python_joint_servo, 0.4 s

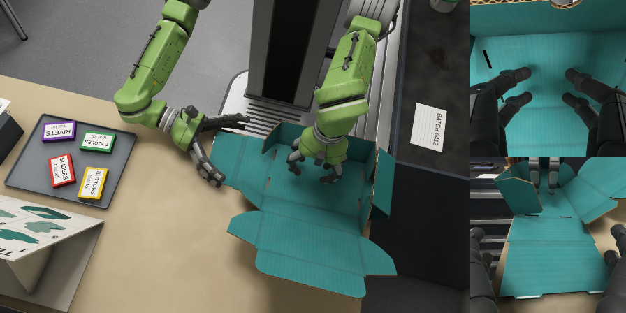R joints 11 4 43 26 110 -111 15, 533 -38 25, 8 96 -26, 100 -7 6, 126, tips 18 -85 141, 18 84 140, -18 85 140, -18 -84 140. L joints -6 -2 59 50 52 -137 -35, 537 148 48, 0 0 -100, 5 100 0, 42, tips 18 29 147, 18 -29 146, -18 -29 146, -18 28 147. Torso joints 705. Base. Camera 965 71 841, -45 -11 -88, -27 96 2
right.servo_j([0.187, 0.064, 0.758, 0.452, 1.917, -1.935, 0.255])
right.gripper.move(0.126)
right.move_thumb(0.018, -0.085, 0.141)
right.move_index(0.018, 0.084, 0.140)
right.move_middle(-0.018, 0.085, 0.140)
right.move_ring(-0.018, -0.084, 0.140)
left.servo_j([-0.108, -0.028, 1.029, 0.876, 0.901, -2.390, -0.612])
left.gripper.move(0.042)
left.move_thumb(0.018, 0.029, 0.147)
left.move_index(0.018, -0.029, 0.146)
left.move_middle(-0.018, -0.029, 0.146)
left.move_ring(-0.018, 0.028, 0.147)
torso.move(0.705)
base.move(0.000, 0.000, 0.000)

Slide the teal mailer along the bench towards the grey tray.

right.servo_j([0.187, 0.065, 0.755, 0.450, 1.917, -1.935, 0.252])
right.move_thumb(0.018, -0.085, 0.140)
right.move_middle(-0.018, 0.084, 0.140)
right.move_ring(-0.018, -0.085, 0.140)
left.servo_j([-0.107, -0.027, 1.026, 0.877, 0.899, -2.387, -0.615])
left.move_thumb(0.018, 0.028, 0.147)
left.move_index(0.018, -0.029, 0.147)
left.move_middle(-0.018, -0.029, 0.147)
